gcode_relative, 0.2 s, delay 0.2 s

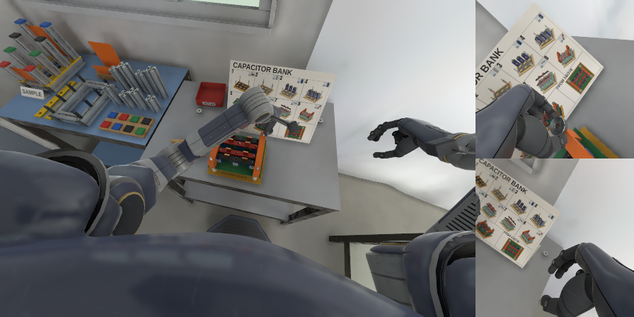R 402 -320 282, 13 16 -98, 98 10 15, 35, tips 15 22 124, 24 71 126, 7 71 125, -10 41 65, -22 39 59. L 487 -29 165, 0 0 -100, -92 39 0, 14, tips 15 -27 124, 15 -66 126, 7 -45 63, -10 -42 56, -22 -42 51. Base. Head 12 63. Camera 95 12 661, 44 9 -89, 21 -98 0

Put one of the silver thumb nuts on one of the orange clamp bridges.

T1 G91 G1 X0.0 Y0.0 Z0.0 A0.0 B0.0 C0.0 S34.6
T2 G91 G1 X0.7 Y0.5 Z0.5 A-0.2 B0.1 C0.5 S0.0
